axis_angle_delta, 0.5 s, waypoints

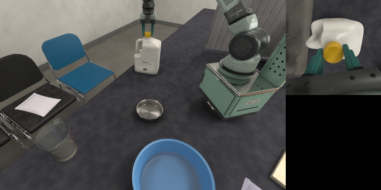R 329 -497 284, -1 0 -100, -94 33 1, 47. Camera 593 459 651, -17 -71 -69, -97 23 0

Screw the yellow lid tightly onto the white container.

position: 0.1 0.0 -0.3; rotation: 0.24 -0.47 -0.85 1.2; gripper: 3.7
